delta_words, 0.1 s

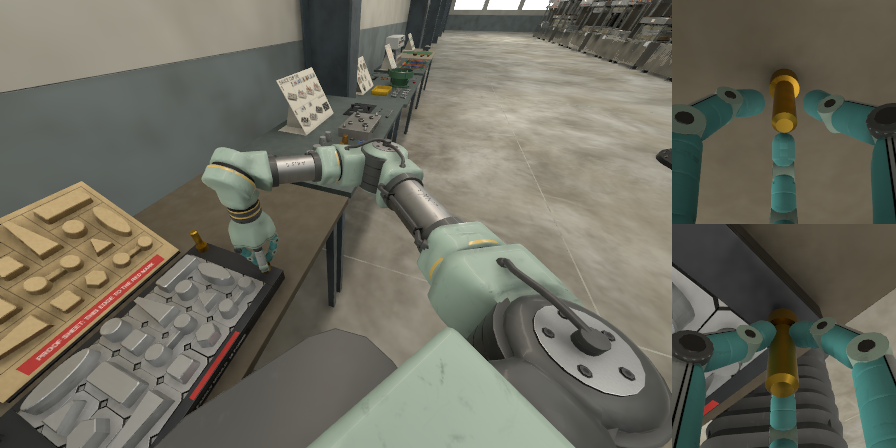R -175 441 334, 0 100 -1, 99 0 -11, 11, tips 0 -15 145, 11 6 145, -11 6 144. L -767 458 -81, 0 100 0, 11 0 99, 32, tips 0 24 147, 21 -12 147, -21 -12 147. Base. Camera 495, 0 69 73, 100 0 0

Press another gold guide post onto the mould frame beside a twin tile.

R left 1 down 4 near 1 tipaway 0 close 1t500520488i474482478m525486481 L down 27 tipaway 0t500500500i500500500m500500500 B500500500
